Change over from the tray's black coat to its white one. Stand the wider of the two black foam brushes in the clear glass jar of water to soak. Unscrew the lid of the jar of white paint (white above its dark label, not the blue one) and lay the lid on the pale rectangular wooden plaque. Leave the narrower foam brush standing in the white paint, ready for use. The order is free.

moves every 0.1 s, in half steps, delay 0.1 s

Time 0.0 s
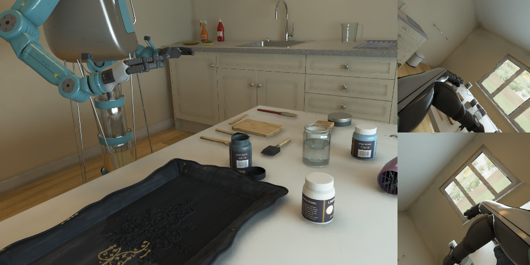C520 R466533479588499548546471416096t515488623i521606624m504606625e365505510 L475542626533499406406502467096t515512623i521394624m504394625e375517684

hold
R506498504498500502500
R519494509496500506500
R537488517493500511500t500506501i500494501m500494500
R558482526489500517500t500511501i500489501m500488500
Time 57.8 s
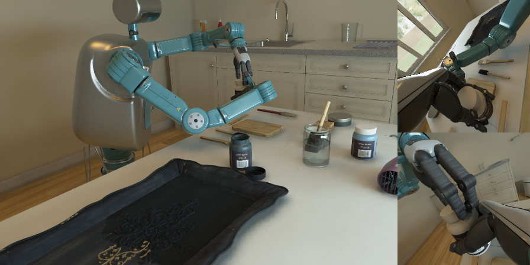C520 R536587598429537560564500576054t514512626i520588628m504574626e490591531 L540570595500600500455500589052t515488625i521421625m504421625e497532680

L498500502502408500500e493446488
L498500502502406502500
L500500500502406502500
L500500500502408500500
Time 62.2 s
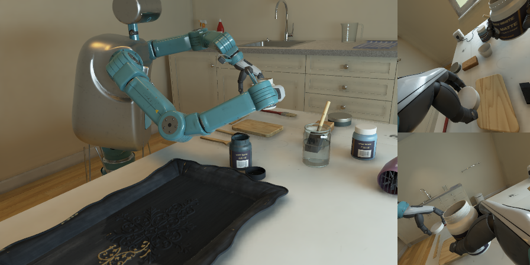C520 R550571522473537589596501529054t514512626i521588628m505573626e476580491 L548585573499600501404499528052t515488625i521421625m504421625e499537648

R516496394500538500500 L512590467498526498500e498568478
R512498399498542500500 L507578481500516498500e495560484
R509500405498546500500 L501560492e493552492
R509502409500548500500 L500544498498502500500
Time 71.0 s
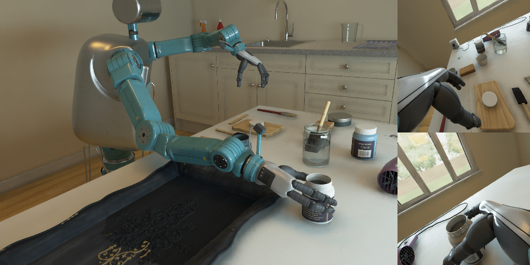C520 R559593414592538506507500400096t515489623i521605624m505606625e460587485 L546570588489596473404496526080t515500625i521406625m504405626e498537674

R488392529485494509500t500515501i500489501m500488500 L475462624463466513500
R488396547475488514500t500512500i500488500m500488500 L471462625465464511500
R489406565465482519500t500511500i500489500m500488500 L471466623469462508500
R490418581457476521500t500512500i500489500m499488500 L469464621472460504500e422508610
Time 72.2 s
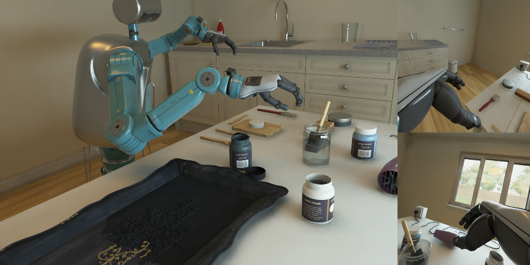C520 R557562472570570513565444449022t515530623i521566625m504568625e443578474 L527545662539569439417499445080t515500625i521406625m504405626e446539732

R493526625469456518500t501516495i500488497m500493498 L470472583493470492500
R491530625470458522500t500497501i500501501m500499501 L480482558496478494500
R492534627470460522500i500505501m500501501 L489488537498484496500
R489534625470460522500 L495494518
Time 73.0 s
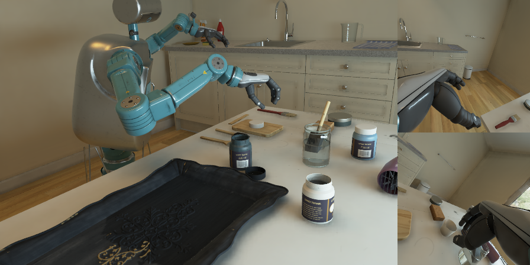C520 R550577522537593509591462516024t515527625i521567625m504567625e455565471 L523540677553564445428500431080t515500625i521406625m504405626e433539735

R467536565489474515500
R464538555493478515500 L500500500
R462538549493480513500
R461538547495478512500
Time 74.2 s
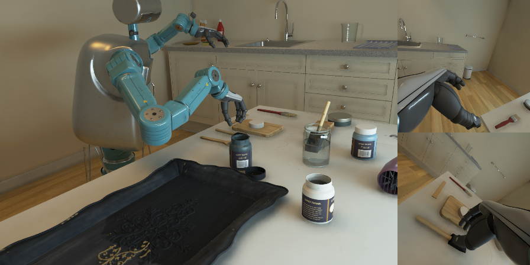C520 R525602554506600503579494561024t515527625i521567625m504567625e465577480 L523540677553564445428500431080t515500625i521406625m504405626e433539735

R471528536495484510500
R478520524496490506500
R487514515498494504500
R495508508
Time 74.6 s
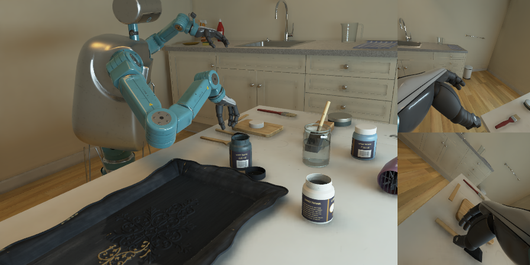C520 R520607560500600500574500567024t515527625i521567625m504567625e467580484 L523540677553564445428500431080t515500625i521406625m504405626e433539735

hold
hold
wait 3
R500504500
R500510500
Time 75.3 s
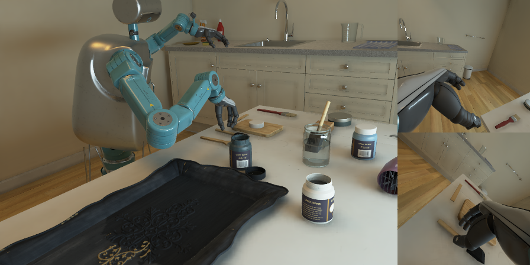C520 R520607560500600500574500568024t515527625i521567625m504567625e467580484 L523540677553564445428500431080t515500625i521406625m504405626e433539735

R500512500
R500512500
R498512500
R498512500
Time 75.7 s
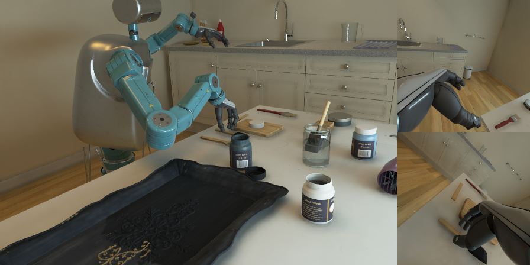C520 R519609560500600500574500568024t515527625i521567625m504567625e466581484 L523540677553564445428500431080t515500625i521406625m504405626e433539735

R500512500
R500512500
R500512500
R500512500
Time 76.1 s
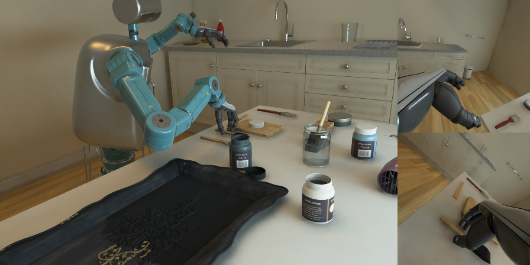C520 R519612560500600500574500568024t515527625i521567625m504567625e465582484 L523540677553564445428500431080t515500625i521406625m504405626e433539735

R500500500
hold
hold
hold
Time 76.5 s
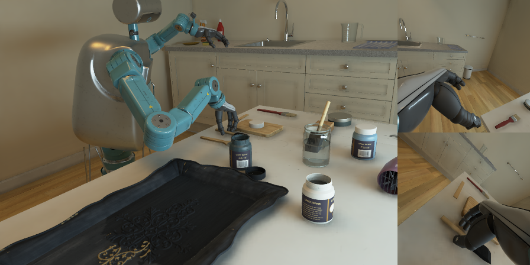C520 R519612560500600500574500568025t515527625i521567625m504567625e465582484 L523541677553564445428500431080t515500625i521406625m504405626e433539735

hold
hold
Rt500505500i500498500m500497500
Rt500506500i500496500m500495500
R500502500t500506500
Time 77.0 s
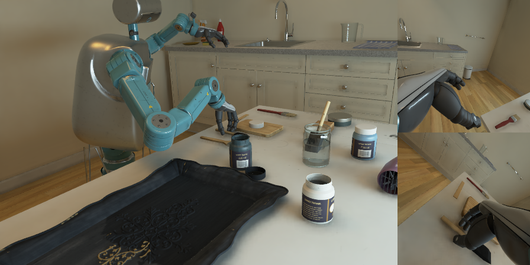C520 R519612560500600500574500568019t515530625i521565625m504564625e465582484 L523540677553564445428500431080t515500625i521406625m504405626e433539735

Rt500506500i500496500m500495500
Rt500505499i500496500m500495500
Rt500506499i500496500m500495500
Rt500505500i500496500m500495500
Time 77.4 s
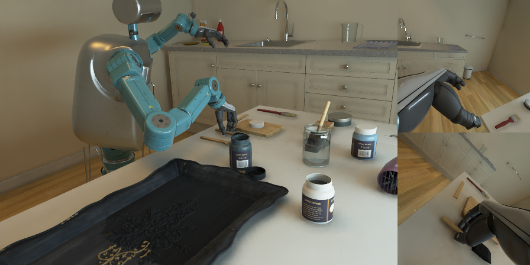C520 R519612560500600500574500568009t516535624i521560625m504559625e465582484 L523540677553564445428500431080t515500625i521406625m504405626e433539735

Rt499500500i500496500m500500499
Ri500496500m500501499
Rt500504499i500499500m500497499
Rt500509498i500497499m500496500
R500504498t501511497i500496498m500495499
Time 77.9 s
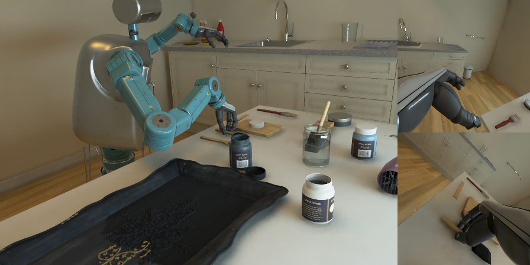C520 R519612561500600500574500568008t515535625i521558626m504558625e465582484 L523540677553564445428500431080t515500625i521406625m504405626e433539735

hold
hold
hold
hold
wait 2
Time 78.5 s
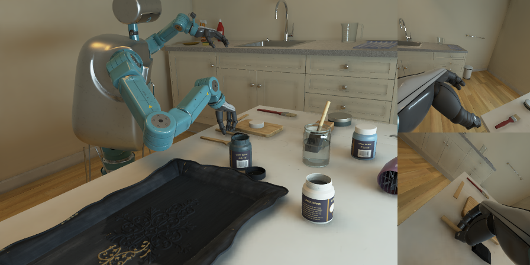C520 R519612560500600500574500568006t516536625i521558625m504558626e465582484 L523540677553564445428500431080t515500625i521406625m504405626e433539735

R500498500
R502488500
R504472496
R507458487502504498500
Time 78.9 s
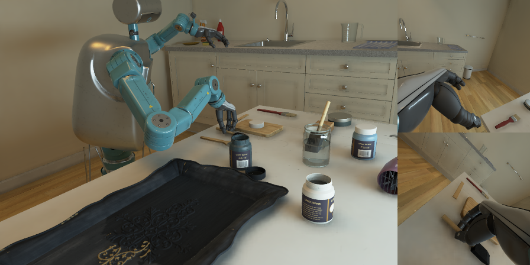C520 R520609560500600500574500568006t516536625i521558625m504558626e466581484 L523540677553564445428500431080t515500625i521406625m504405626e433539735

R518444471504514498500
R528436452506522496500
R543432431508530493500
R552430416511536491500
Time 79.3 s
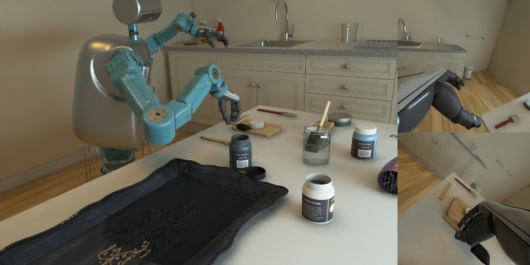C520 R526596550503600504583495556006t516537625i521558625m504557626e465574479 L523540677553564445428500431080t515500625i521406625m504405626e433539735

R555428408511540491500
R555428406511540491500
R555432404513540491500t500508498m501495498
R552438398515540491500
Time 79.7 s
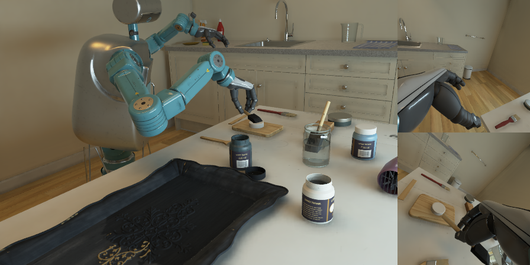C520 R537581531512599511595485529006t516536625i521558625m504557626e459564472 L523540677553564445428500431080t515500625i521406625m504405626e433539735

R548448392517538489500
R545454386517538487500
R541460383519536487500
R541464379521536486500
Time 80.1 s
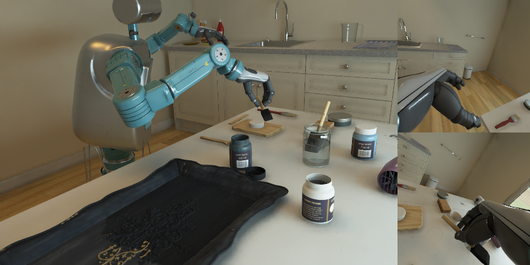C520 R547571507525595520597475499006t516536625i521558625m504557626e450555467 L523540677553564445428500431080t515500625i521406625m504405626e433539735

R539468379523538486500e471478490
R539470379525538484500e486514499
R537476379527540480500
R535482379528542476500
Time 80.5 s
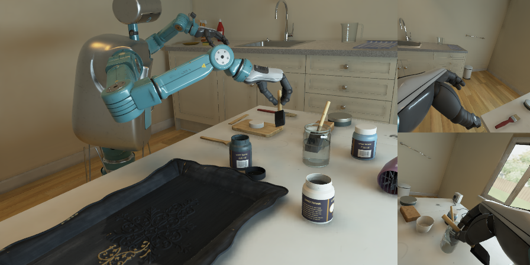C520 R556563482542586528589467468006t516536625i521558625m504557626e446555466 L523540677553564445428500431080t515500625i521406625m504405626e433539735

R535490381532544473500
R535492381534546471500
R533494383536546469500
R531496385536546469500
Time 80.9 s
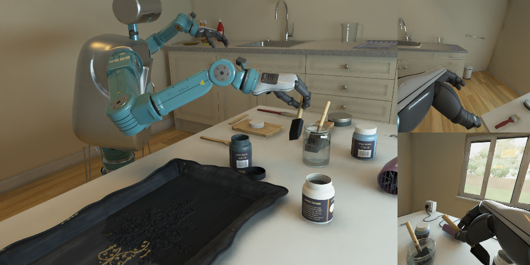C520 R563560459565570529569463438006t516536625i521558625m504557626e448563468 L523540677553564445428500431080t515500625i521406625m504405626e433539735

R526498390538546469500
R518500394540544469500
R504504399542542471500
R495506406542540471500
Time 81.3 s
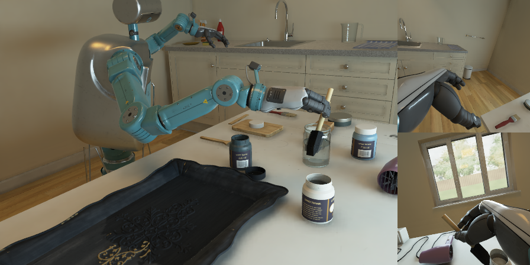C520 R567559432588543521533476409006t516536625i521558625m504557626e456572475 L523540677553564445428500431080t515500625i521406625m504405626e433539735

R490506419538534473500
R489506431534528477500
R492504450525522484500
R496502472515514491500
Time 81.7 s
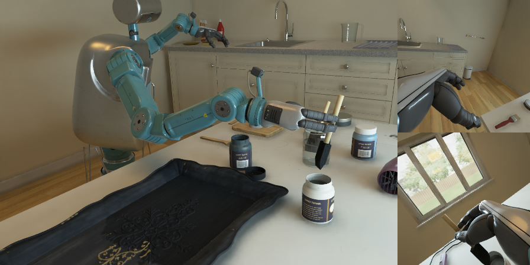C520 R565559416597523509511496401006t516536625i521558625m504557626e462576478 L523540677553564445428500431080t515500625i521406625m504405626e433539735

R501500488508508495500
hold
hold
R500500502
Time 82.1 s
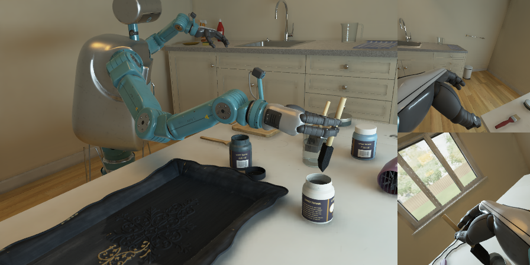C520 R565559415598521507507499400006t516536625i521558625m504557626e464576479 L523540677553564445428500431080t515500625i521406625m504405626e433539735

hold
R500502502
R500508500
R498516500498500500500
R496528500496498500500
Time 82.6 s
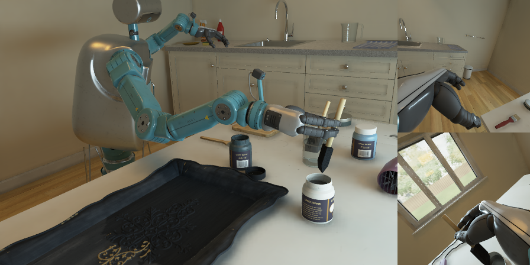C520 R565561415597521507507499400006t516536625i521558625m504557626e463577480 L523540677553564445428500431080t515500625i521406625m504405626e433539735

R494540500494498500500
R494552498492498503500
R496558498492498507500
R500556500495500508500
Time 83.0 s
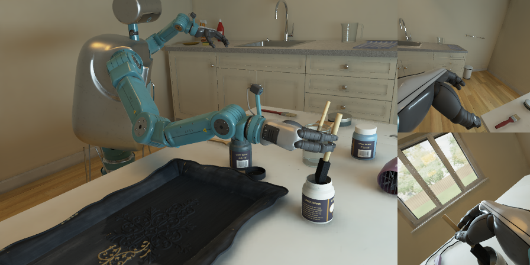C520 R564570415597523507509494401006t516536625i521558625m504557626e461579480 L523540677553564445428500431080t515500625i521406625m504405626e433539735

R502550500497500510500
R506542502497500512500e500496498
R506534500497500512500e502492496
R504522500499500510500e504494500
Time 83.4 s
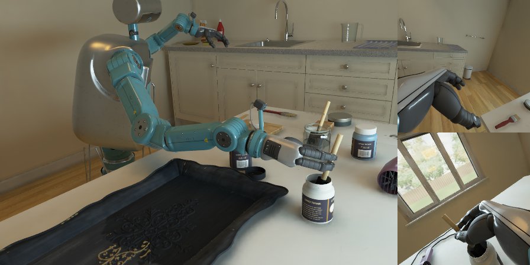C520 R564581415595532506509492401006t516536625i521558625m504557626e460580480 L523540677553564445428500431080t515500625i521406625m504405626e433539735

R504514500500500506500
R502508502500500504500
hold
hold
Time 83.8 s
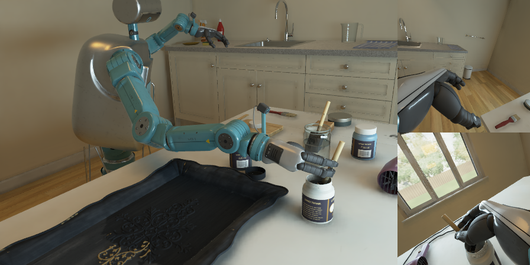C520 R565583415594535506510492401006t516536625i521558625m504557626e461580480 L523540677553564445428500431080t515500625i521406625m504405626e433539735

hold
Rt500504499i500498500m500497499
Rt499500500i500499500m500499500
Rt500499500i500501500m500501500
